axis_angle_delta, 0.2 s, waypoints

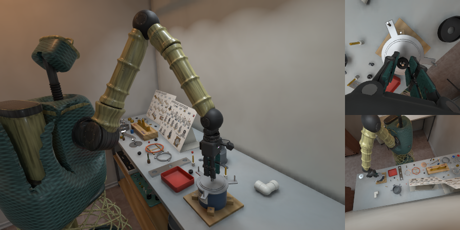R 217 -687 166, 0 0 -100, -99 14 0, 27. Base. Camera -473 -921 667, 82 48 -32, 49 -87 -7

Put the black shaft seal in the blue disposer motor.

position: -0.1 0.0 -1.7; rotation: -0.91 -0.41 0.11 0.1; gripper: 1.6
base: 0.0 0.0 0.0
